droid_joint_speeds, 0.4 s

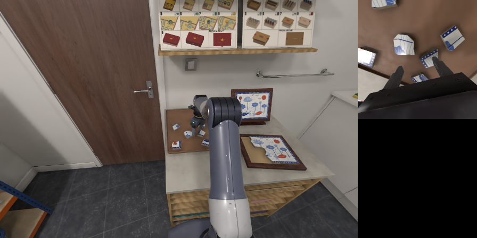R joints 3 53 57 0 70 -49, 637 -36 884, -1 -1 -100, 72 -70 0, 79. Torso joints 455. Base. Camera 27 145 1492, 77 -7 -63, -10 -100 0

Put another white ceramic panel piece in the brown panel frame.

[-0.10, 0.07, -0.09, 0.00, 0.02, -0.56, 0.28, 0.000, 0.000, 0.000, 0.000]
